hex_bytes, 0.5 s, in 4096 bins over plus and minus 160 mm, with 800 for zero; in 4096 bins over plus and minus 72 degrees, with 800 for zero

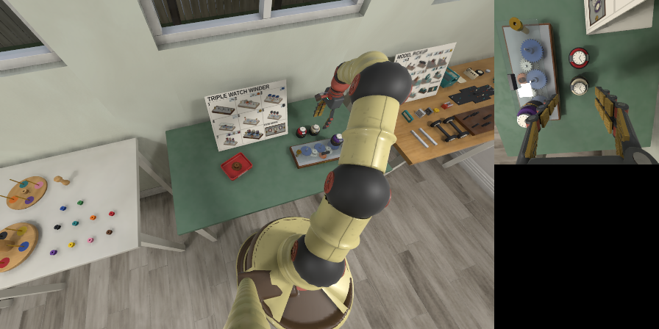R 400 762 677, 0 100 -1, -23 1 97, 80. Base. Camera 887, 0 88 47, 100 0 0

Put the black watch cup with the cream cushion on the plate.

83C84E96480080080064D800800800
